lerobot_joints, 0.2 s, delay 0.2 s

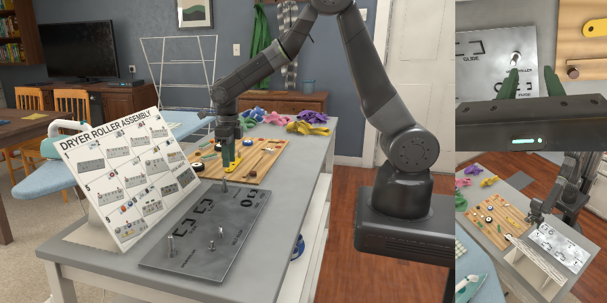R joints -10 37 86 0 57 8, 557 23 104, 1 0 -100, 3 -100 0, 41. Torso joints 430. Base. Camera 178 957 484, 36 -87 -33, -93 -37 -4
{"j1.pos": -10.0, "j2.pos": 36.5, "j3.pos": 86.4, "j4.pos": 0.2, "j5.pos": 56.7, "j6.pos": 8.3, "grip.pos": 37, "t1.pos": 430.1, "forward.pos": 0.0, "left.pos": 0.0, "turn_left.pos": 0.0}

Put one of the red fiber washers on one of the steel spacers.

{"j1.pos": 3.8, "j2.pos": 36.1, "j3.pos": 86.4, "j4.pos": -0.1, "j5.pos": 57.4, "j6.pos": -15.3, "grip.pos": 37, "t1.pos": 430.0, "forward.pos": -0.1, "left.pos": 0.1, "turn_left.pos": 0.0}
